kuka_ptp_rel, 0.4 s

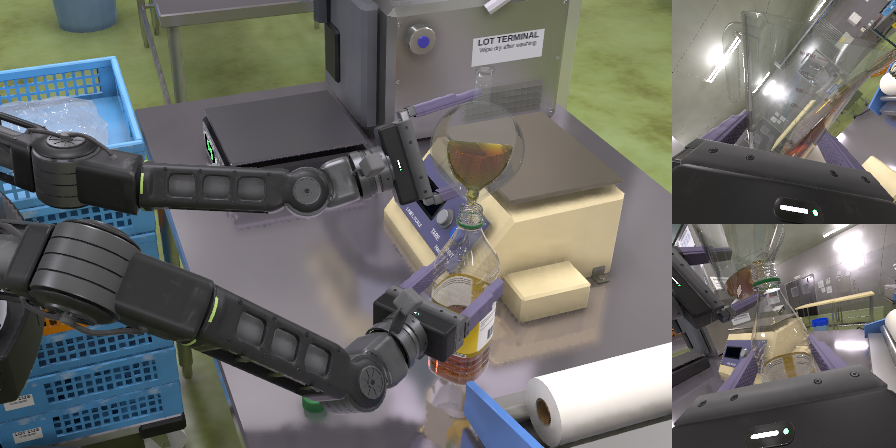R joints 47 54 22 77 83 53 35, 744 -327 157, 84 55 1, 55 -84 0, 79. L joints -57 107 -95 41 122 -21 78, 815 -209 306, 97 -9 22, 15 -45 -88, 107. Torso joints 531. Camera 270 -1213 895, 26 80 -55, 95 -32 -1

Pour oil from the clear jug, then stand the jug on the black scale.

R: GRIP(75.2)
L: PTP_REL {A1 -0.05, A2 -0.23, A3 0.89, A4 -0.16, A5 0.63, A6 -0.28, A7 0.30}
L: GRIP(97.3)
